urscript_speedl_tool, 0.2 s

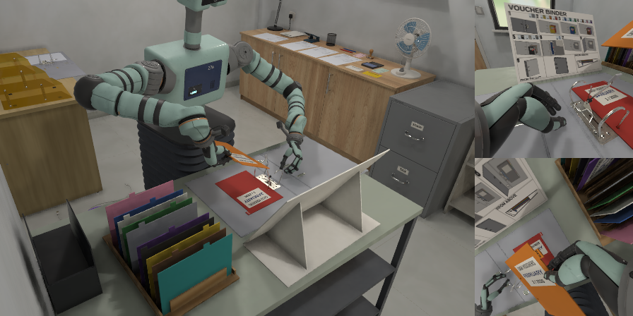R -12 590 957, 62 39 68, -24 92 -30, 0, tips 13 35 104, 17 44 105, 3 44 105. L 201 763 1156, -57 70 -42, -59 0 81, 13, tips 13 -26 105, 18 -52 105, 4 -53 105. Base. Camera 1601, 2 53 85, 100 -3 0

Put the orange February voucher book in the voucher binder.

speedl(in_tool([0.019, 0.097, 0.142, 0.50, 0.49, 0.25]), a=5) # right
rq_move(255) # right
set_thumb([0.000, 0.000, 0.000]) # right
set_index([0.000, 0.000, 0.000]) # right
set_middle([0.000, 0.000, 0.000]) # right
speedl(in_tool([0.000, 0.000, 0.000, 0.00, 0.00, 0.00]), a=5) # left
rq_move(211) # left
set_thumb([0.000, 0.000, 0.000]) # left
set_index([0.000, 0.000, 0.000]) # left
set_middle([0.000, 0.000, 0.000]) # left
set_base([0.000, 0.000, 0.00])
